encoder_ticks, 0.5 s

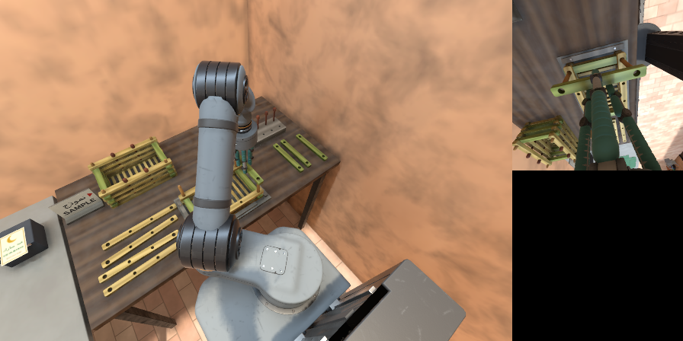R joints -39 82 43 98 -12 46 6, 471 -167 148, -1 0 -100, -87 -50 0, 35. Torso joints 858. Base. Camera -1 126 863, 48 -35 -80, -59 -80 0
1599,2980,2536,3162,1908,2571,2116,35,858,0,0,2048

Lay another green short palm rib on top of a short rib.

1588,2993,2611,3161,1936,2480,2137,1,858,0,0,2048
